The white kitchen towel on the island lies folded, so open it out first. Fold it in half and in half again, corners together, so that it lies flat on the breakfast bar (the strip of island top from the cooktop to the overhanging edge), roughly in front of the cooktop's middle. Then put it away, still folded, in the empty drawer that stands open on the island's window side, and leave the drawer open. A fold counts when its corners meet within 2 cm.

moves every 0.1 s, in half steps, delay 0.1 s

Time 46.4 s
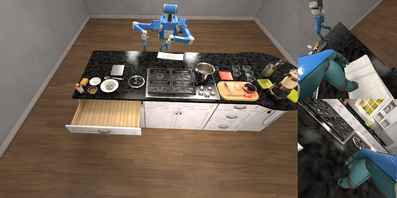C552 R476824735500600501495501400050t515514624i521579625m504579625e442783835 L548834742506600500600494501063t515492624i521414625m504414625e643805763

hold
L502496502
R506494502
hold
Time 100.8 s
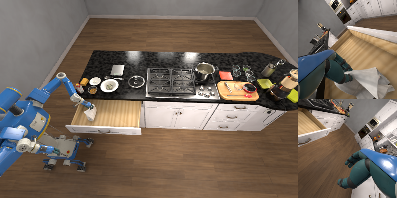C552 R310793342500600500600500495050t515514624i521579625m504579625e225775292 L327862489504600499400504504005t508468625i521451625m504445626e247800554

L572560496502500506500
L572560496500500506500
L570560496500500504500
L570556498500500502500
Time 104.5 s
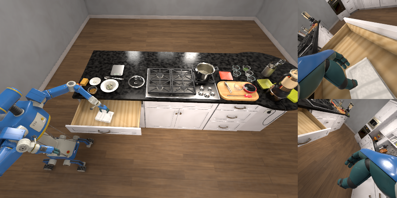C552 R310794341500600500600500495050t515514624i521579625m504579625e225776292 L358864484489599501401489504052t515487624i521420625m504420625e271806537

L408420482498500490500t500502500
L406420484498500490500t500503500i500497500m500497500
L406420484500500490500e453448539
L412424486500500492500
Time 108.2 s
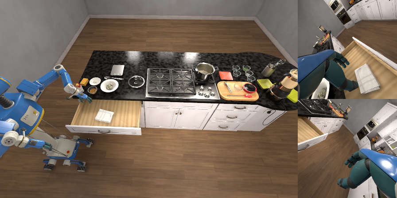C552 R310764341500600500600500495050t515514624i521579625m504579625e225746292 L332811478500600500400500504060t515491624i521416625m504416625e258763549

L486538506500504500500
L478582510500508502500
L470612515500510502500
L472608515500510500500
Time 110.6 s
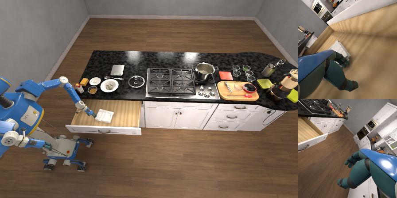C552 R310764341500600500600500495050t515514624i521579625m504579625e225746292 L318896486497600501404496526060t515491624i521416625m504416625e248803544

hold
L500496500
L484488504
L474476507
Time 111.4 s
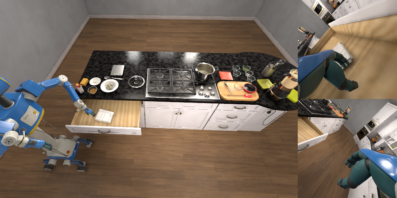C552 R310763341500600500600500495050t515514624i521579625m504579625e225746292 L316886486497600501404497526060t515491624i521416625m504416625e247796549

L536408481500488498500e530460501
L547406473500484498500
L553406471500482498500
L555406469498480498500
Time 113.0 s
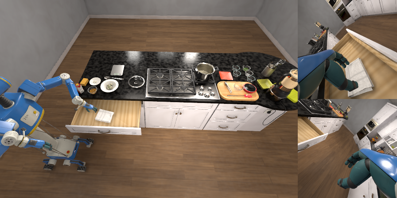C552 R310763342500600500600500495050t515514624i521579625m504579625e226746292 L335851472499600504400499499060t515491624i521416625m504416625e266790538

L493498442522474504500
L491498442522474504500
L491498444522474504500
L493498442522472504500
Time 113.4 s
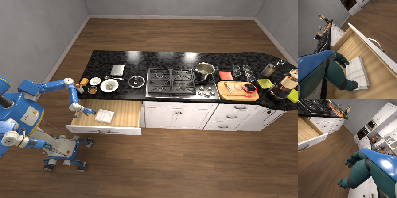C552 R310764341500600500600500495050t515514624i521579625m504579625e226746292 L333851462494598518402498481060t515491624i521416625m504416625e278795522

L493500444522472504500
L493500444522474504500
L493498458518480504500
L495498476
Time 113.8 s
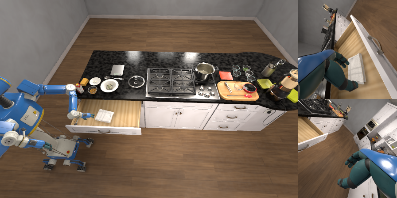C552 R310764341500600500600500495050t515514624i521579625m504579625e226746292 L332851451487594531407500463060t515491624i521416625m504416625e286798504

hold
L496498504
hold
L496498508498502500500
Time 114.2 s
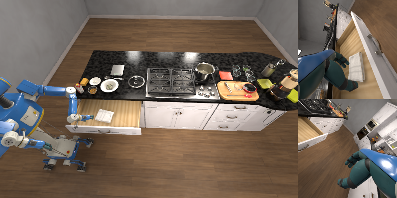C552 R310764341500600500600500495050t515514624i521579625m504579625e226746292 L331851449486593533408500460060t515491624i521416625m504416625e286799502

L489506526492512500500e487492544
L479514550486526500500
L471520569482534500500
L470520573480536500500
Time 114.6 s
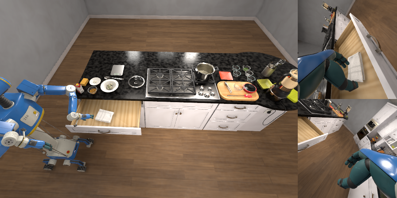C552 R310764341500600500600500495050t515514624i521579625m504579625e225746292 L329853455489595529404498471060t515491624i521416625m504416625e281797516

L470518571478534500500
L471520569480534500500
L471522567480534500500
L471528565480534500500
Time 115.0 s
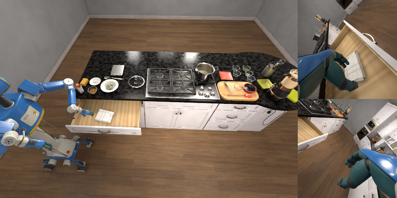C552 R310764342500600500600500495050t515514624i521579625m504579625e225746292 L324858468494598518400495494060t515491624i521416625m504416625e267793536

L473536563482532500500e428464572
L475548561484528500500
L479564556486522500500
L481578552488516500500
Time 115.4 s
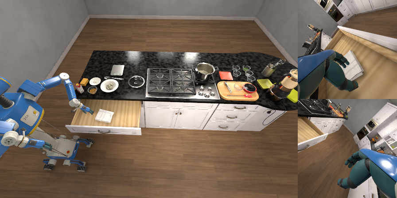C552 R310764341500600500600500495050t515514624i521579625m504579625e226746292 L320866479496600508401495515060t515491624i521416625m504416625e254788548

L483588550492514500500
L485588544492514500500
L489580534494510500500
L492570520
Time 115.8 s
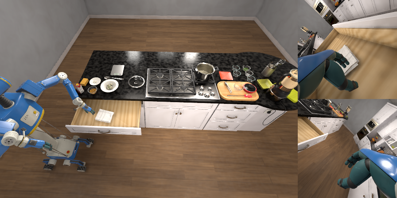C552 R310764341500600500600500495050t515514624i521579625m504579625e226746292 L317883488496600502403496525060t515491624i521416625m504416625e248792549

L494562508498502498500e500536486
L498554502
L506534498
L516512494
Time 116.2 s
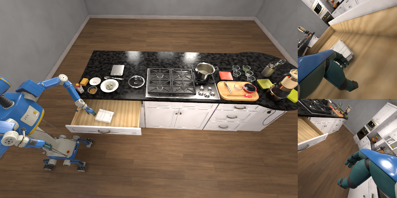C552 R310764341500600500600500495050t515514624i521579625m504579625e226746292 L316895490497600501404497527060t515491624i521416625m504416625e248799547

L520498492
L516496488
L508496486
L502496482
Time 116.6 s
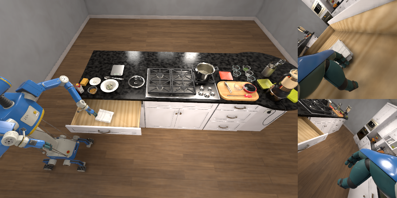C552 R310764341500600500600500495050t515514624i521579625m504579625e226746292 L320896488497600501404497527060t515491624i521416625m504416625e250800545

L498496482
L498496480
L498498488
L496496494
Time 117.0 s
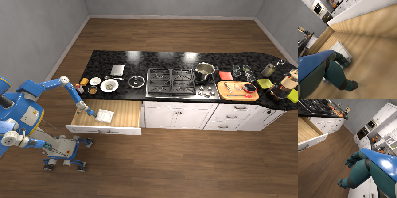C552 R310764341500600500600500495050t515514624i521579625m504579625e226746292 L320896485497600501404497527060t515491624i521416625m504416625e251801544

L484490504
L472480509
L474456509
L488432502500500500500
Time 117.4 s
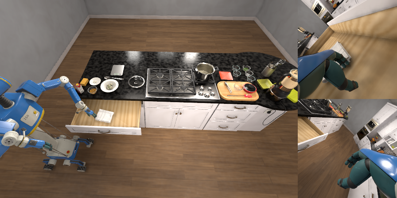C552 R310764341500600500600500495050t515514624i521579625m504579625e226746292 L317894485497600501404497527060t515491624i521416625m504416625e249800545

L506416496500498500500
L518412490500494500500e518450510
L534408483500488500500
L546406477500484498500
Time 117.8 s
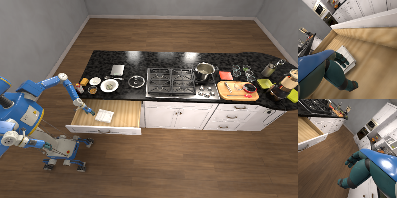C552 R310763341500600500600500495050t515514624i521579625m504579625e226746292 L318878484497600501403497524060t515491624i521416625m504416625e251790549

L553406471500480498500
L555404469500480496500
L557406471500480496500
L553410473500482496500e546476477
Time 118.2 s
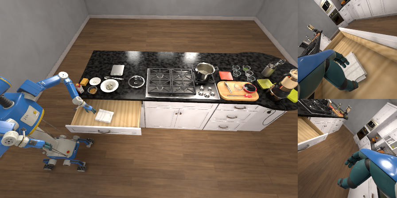C552 R310764341500600500600500495050t515514624i521579625m504579625e226746292 L329860479499600500401499512060t515491624i521416625m504416625e258786546

L536440481500488498500
L514472494
hold
hold
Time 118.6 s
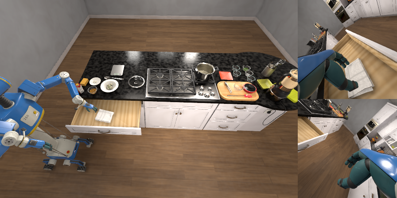C552 R310764341500600500600500495050t515514624i521579625m504579625e226746292 L335851476500600500400500504060t515491624i521416625m504416625e262783544

hold
hold
hold
L500498500
hold
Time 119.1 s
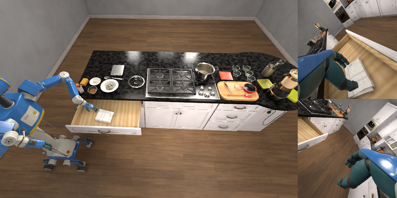C552 R310764341500600500600500495050t515514624i521579625m504579625e226746292 L335851476500600500400500505060t515491624i521416625m504416625e262783544

hold
L498498502
hold
hold
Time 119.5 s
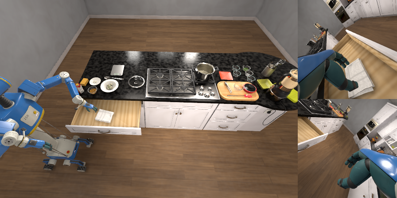C552 R310764341500600500600500495050t515514624i521579625m504579625e226746292 L335851476500600500400500505060t515491624i521416625m504416625e262783544

hold
hold
hold
hold
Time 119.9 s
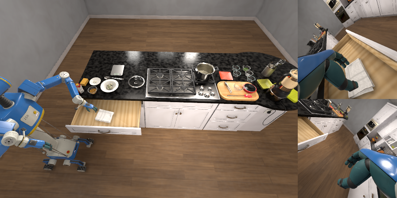C552 R310764341500600500600500495050t515514624i521579625m504579625e226746292 L335851476500600500400500505060t515491624i521416625m504416625e262783544

done
